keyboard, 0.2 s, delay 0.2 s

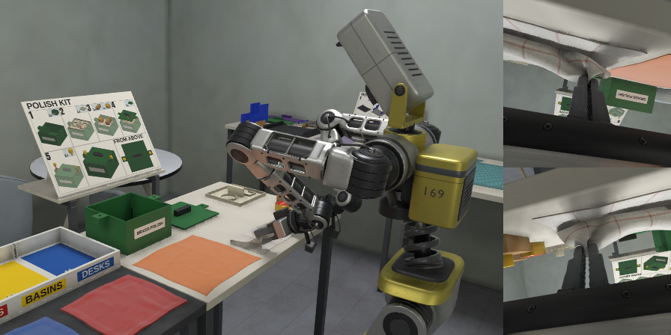R 153 562 1426, -72 48 50, -57 0 -82, 7. L 50 563 1298, -72 48 50, -56 0 -83, 3. Base. Camera 610, 1 27 96, 100 -4 0

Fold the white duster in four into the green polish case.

R> d2 f3 s1 x2 L> d2 f3 s1 j1 z2
